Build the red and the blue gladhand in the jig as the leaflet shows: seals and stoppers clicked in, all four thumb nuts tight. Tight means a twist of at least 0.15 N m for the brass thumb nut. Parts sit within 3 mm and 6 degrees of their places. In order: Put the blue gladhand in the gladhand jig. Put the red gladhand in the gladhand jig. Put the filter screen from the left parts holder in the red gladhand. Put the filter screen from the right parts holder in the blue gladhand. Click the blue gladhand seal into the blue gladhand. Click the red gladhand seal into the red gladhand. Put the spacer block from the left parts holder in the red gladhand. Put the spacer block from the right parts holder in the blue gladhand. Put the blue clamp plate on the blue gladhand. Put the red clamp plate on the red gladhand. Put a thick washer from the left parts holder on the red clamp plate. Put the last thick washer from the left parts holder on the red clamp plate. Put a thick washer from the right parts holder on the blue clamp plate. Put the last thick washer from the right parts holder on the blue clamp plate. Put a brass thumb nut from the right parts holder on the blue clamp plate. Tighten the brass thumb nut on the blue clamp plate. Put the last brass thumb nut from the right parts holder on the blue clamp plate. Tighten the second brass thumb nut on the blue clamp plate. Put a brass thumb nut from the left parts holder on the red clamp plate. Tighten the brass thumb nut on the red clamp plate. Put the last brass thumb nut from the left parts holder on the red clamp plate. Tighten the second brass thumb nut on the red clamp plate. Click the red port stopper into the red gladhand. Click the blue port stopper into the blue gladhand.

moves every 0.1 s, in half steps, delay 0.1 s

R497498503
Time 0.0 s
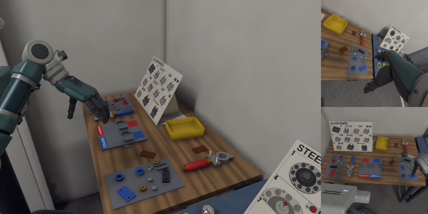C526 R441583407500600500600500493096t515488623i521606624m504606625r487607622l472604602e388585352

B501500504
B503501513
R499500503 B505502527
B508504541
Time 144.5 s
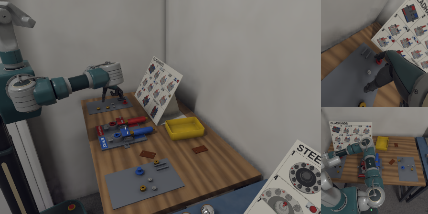C526 R424646573500600500588500548096t515489623i523606624m506605626r490540566l478539559e444578492

R497500499t500510502i500495501m500495500
R497502499t500516502i500489501m500489500
R497504499t500516501i500489500m500488500
R497506499t500511500i500493499m500488500
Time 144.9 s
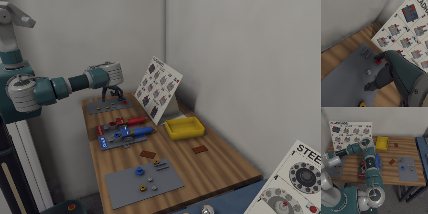C526 R424646573500600500588500548089t515496624i523599626m506601625r490540566l478539559e444578492

Rt500510500i500492499m500488500
R497504497t500513500i500489500m500488500
R497504497t500514500i500488500m500488500
R498506496t500511500i500488500m500488500
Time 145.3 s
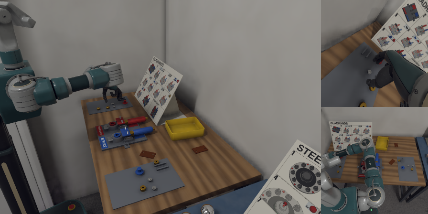C526 R424647573500600500588500548055t515514625i523584625m506583625r490540566l478539559e444578492

R499504498t500509500i500488500m500488500
R497504499t500508500i500488500m500488500
R497506499t500501500i500499500m500499500
R497510499t500508498i500496499m500496499r500500498l501500499
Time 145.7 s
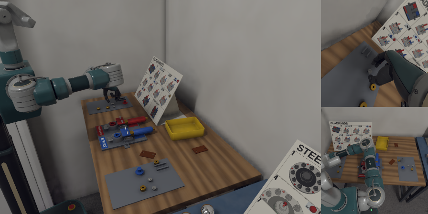C526 R424648572500600500588500548031t515525625i523571626m506570625r490540566l478539559e445579492

R497520499t500502500i500496500m500497500r500500501l501500500
R498528501t500506498i500495499m500495499r500500499
R498524501t500499500i501500500m500499500r500500501l500500501
Rt500501500i500499500m500499500
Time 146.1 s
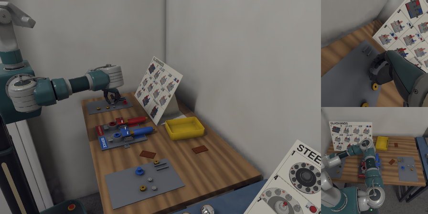C526 R424651572500600500588500548022t515529624i523566625m506566625r490540566l479539559e444581492

Rt501508499i500496500m500496499r500500498l500500499
Rt500498500i500501500m501500500r500500501l501500500
Rt500497501i500500501r500500501l500500501
Rt499500501i500497500m500497501r500500501l500500501
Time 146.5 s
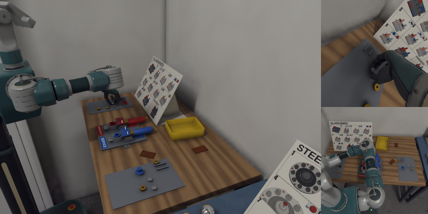C526 R424653572500600500588500548015t516534623i524564625m506563624r490540565l479539559e444582492

Rt500502501i500495500m500496501
Rt500504500i500494500m500496500
Rt500504500i500495500m500495500
Rt500504500i500495500m500495500
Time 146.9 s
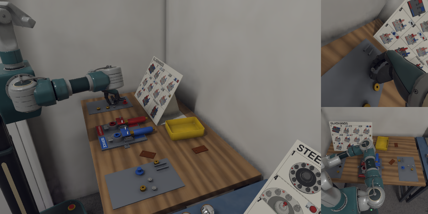C526 R424653572500600500588500548014t515533624i524561625m506561625r490540566l479539560e444582492

Rt500502500i500494500m500495500
Rt500503499i500498499m500499499
Rt500507497i499498498m500499498r500500497l500500498
Ri499499499l501500497
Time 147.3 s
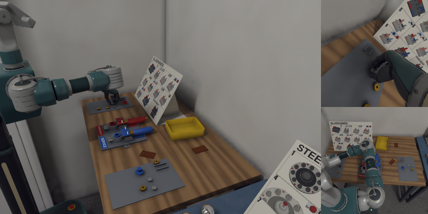C526 R424653572500600500588500548009t515534625i524557626m507558626r490540566l479539560e444582492

R497500499t501508498i499496499m500496499r500500497
Rt501506499r500500497l501501497
hold
hold
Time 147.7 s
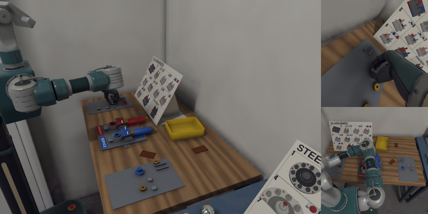C526 R424653572500600500588500548008t515535624i524557626m507558626r490540562l479540556e444582492

Rr500501498l500501498
R497498499
R497494499
R498490501
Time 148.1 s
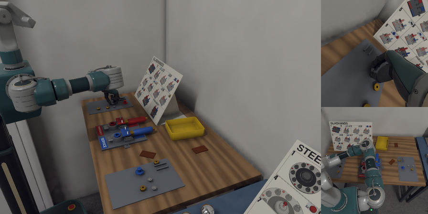C526 R424653572500600500588500548008t516535624i524557626m507557626r490541560l479541554e444582492

R498488501e502488504
R499476494500490500500
R501454484499470498500
R514444458497452499500
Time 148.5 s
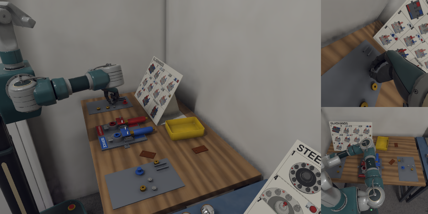C526 R424648571500600500584500555008t516535624i524557626m507557626r490541560l479541554e446578489

R527454426498440501500e552462379
R535472400499438503500e552472350
R537482390501436502500e541480336
R537486388500438500500e526486332
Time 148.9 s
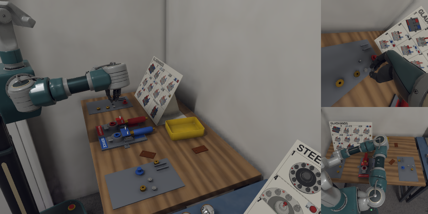C526 R430641557500600500559500581008t516535624i524557626m507557626r490541560l479541554e454572471

R537486388498438501500
R536488391496440502500
R536488396498440501500
R535488400498442501500
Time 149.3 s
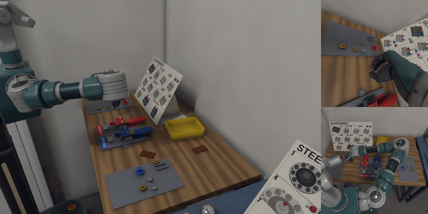C526 R438638535500600500520500598008t516535624i524557626m507557626r490541560l479541554e457569438

R534488403498444501500
R531492411499448503500
R522506433499452503500
R513520457499460503500
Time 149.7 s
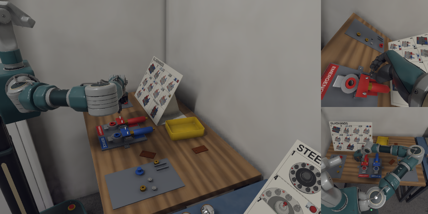C526 R445636515500600501479499598008t516535624i524557626m507557626r490541560l479541554e450572412

R504520480498476501500
hold
hold
hold
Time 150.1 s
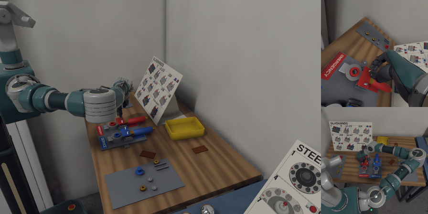C526 R446639512500600500469500595008t516535624i524557626m507557626r490541560l479541554e450575411

hold
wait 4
R496506502505498502500
R496512500511498504500
R497516499508500503500e496508491
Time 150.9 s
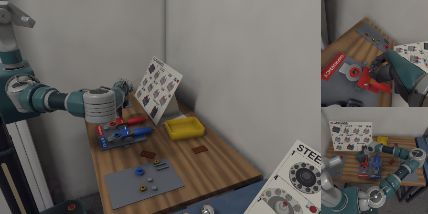C526 R446640512499600502468498595008t516535624i524557626m507557626r490541560l479541554e450575411

R497512499
R496506502
R496502502
hold
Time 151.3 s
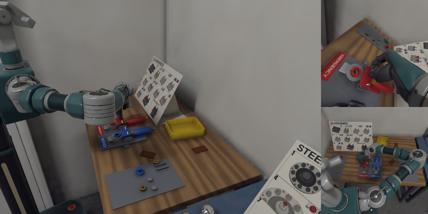C526 R446642512498600505468495595008t516535624i524557626m507557626r490541560l479541554e450576410

hold
Rt500503499i500499499m500498499
Rt500501500i500499500m500499500
Rt500499500i500501500m500501500
Rt500498500i500502500m500502500
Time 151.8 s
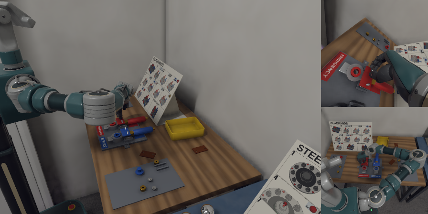C526 R446642512498600505468495595009t516534625i524557625m507558626r490541560l479541554e450576410

Rt500498500i500503500m500503500
Rt500497500i500503500m500503500
Rt500496500i500506500m500506500r500500502l500500502
Rr500499503l500499504
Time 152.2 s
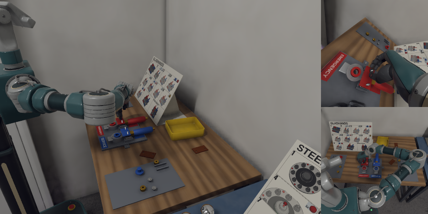C526 R446642512498600505468495595014t515531625i524560626m507561626r490541560l479541554e450576410

Rr500498503
Rr500499503l500498503
Rl500499502
R496498502r500500502
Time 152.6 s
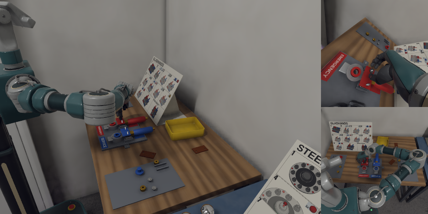C526 R446642512498600505468495595022t515528625i524565625m507566626r490539564l478539558e450576410

R496496502
R498492501r500501501l501500501
R495480509r500501501
R489458523
R478456552497500499500
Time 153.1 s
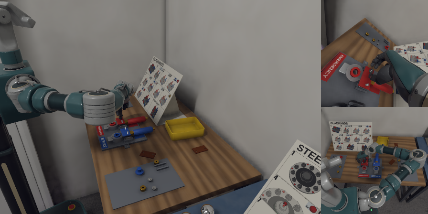C526 R446640513498600505468495595022t515528625i524565625m507566626r490540565l479539560e450576410

R468476583
R462498608497500497500e533474610
R459508616e527476622
R458506614499500498500e518480624
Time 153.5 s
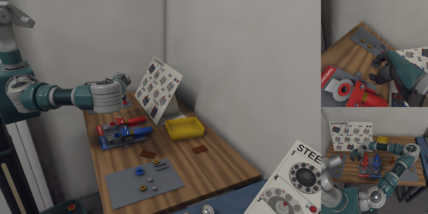C526 R441635527498600503468497595022t515528625i524565625m507566626r490540566l479539560e455571425

R457508612499500498500e510490621
R458512610499500498500e501494625
R459518607499500498500
R467530586499500498500
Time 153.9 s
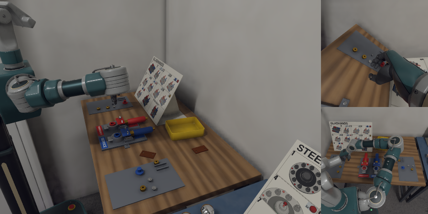C526 R433637550499600501468499595022t515528625i524565625m507566626r490540566l479539560e457568450

R480544551499500498500
R491542519
hold
hold
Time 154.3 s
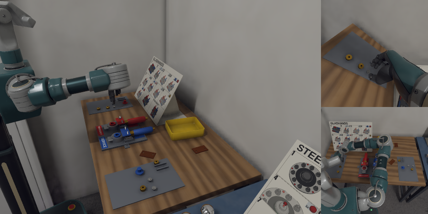C526 R428644562500600500468500595022t515528625i524565625m507566626r490540566l479539560e455571464

hold
R496500502
hold
hold
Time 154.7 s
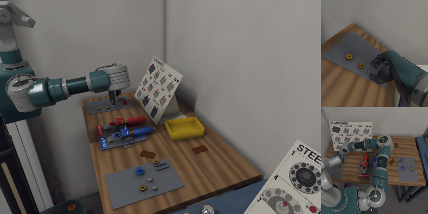C526 R428645562500600500468500595022t515528625i524565625m507566626r490540566l479539560e455571464

hold
R496518502
R497536503e500516509
R497542503
R499532503
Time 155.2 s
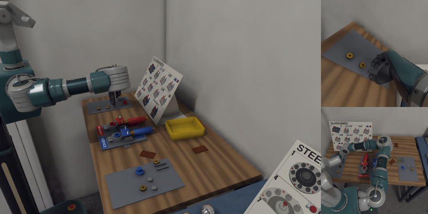C526 R428648562500600500468500595022t515528625i524565625m507566626r490540566l479539560e455573465

R497518499
hold
hold
hold
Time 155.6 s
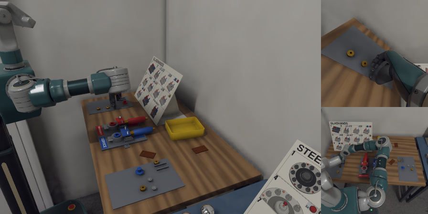C526 R428653562500600500468500595022t515528625i524565625m507565626r490540566l479539560e455575466

hold
R498500501m499500500
hold
hold
Rt499500500
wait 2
Rt500505500i500495500m500494500
hold
Rt500506500i499494500m500494500
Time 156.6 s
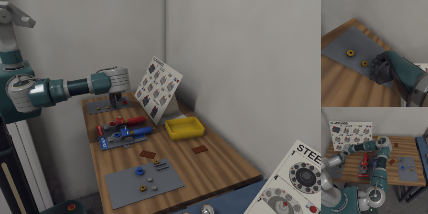C526 R429653562500600500468500595018t515530625i524563626m506562626r490540566l479539560e455575466

Rt500506500i499494500m500494500
R496498502t500506500i500494500m500494500
R496494502t500503499i500498499m500499499
R496492500t500507497i499497498m500498498r500500499l500500499
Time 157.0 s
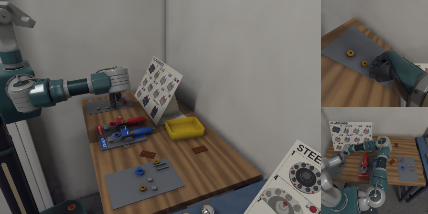C526 R429652562500600500468500595009t515533626i524558626m506557626r490540566l479539560e455575466

R497488499t501508497r500500497l500500497
R499476494i499496499m500497499
R504452485r500500497l500500497
R512444459r500500497l500500498e505470454
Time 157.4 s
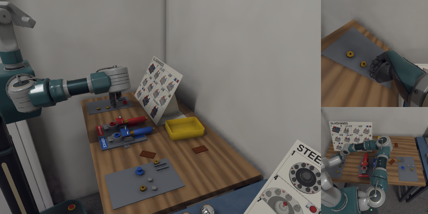C526 R429649562500600500468500595008t515535624i524558626m506557625r491540563l479539557e455574465

R523454426
R531472400r499501498l500501498
R535482389
R536486391498500501500e495502383
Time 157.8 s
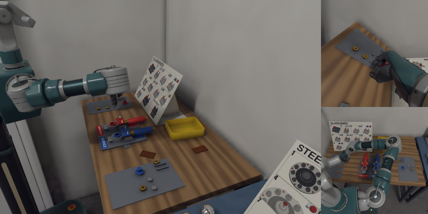C526 R434641546500600501468499595008t515535624i524558626m506557626r490540560l478540555e457569450

R536486391
R534486392
R535486389
R536486391e463512387
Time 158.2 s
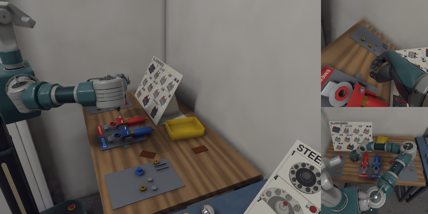C526 R442638524500600501468500595008t515535624i524558626m506557626r490541560l478540554e455571426

R536486393498500501500
R529496410
R519514436
R511522466
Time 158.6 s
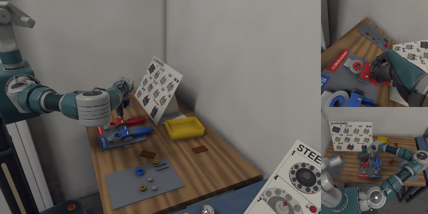C526 R449637503500600501468499595008t515535624i524558626m506557626r490541560l478540554e446575403

hold
hold
hold
hold
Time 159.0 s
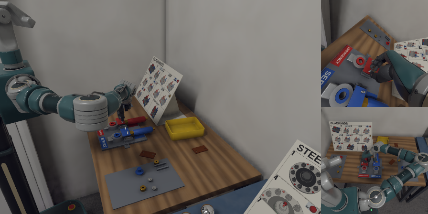C526 R450639502500600500468500595008t515535624i524558626m506557626r490541560l478540554e445576402

Rt502506499r500501499
hold
hold
hold
hold
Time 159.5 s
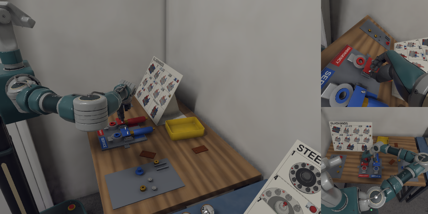C526 R450639501500600500468500595008t516535625i524558626m506557625r490542559l478540554e445576402

R497508499505500502500
R497516499511500504500
R498518496509500505500
R497512499
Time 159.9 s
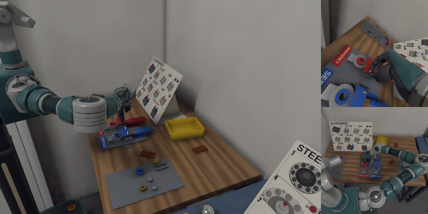C526 R450641501498600504468495595008t516535625i524558626m506557625r490542559l478540554e445577401

R496506502
hold
hold
hold
Rt500503499i500498499m500499499
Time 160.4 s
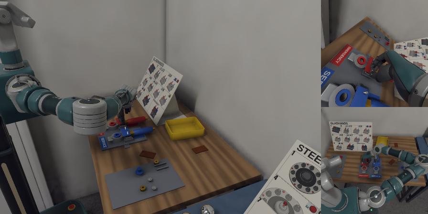C526 R450642501497600505468495595008t516535625i524558626m506557625r490542559l478540554e445578400

Rt499500500i500499500m500499500
Rt500499500i500501500m500501500
Rt500499500i500502500m500502500
Rt501498500i500503500m500503500
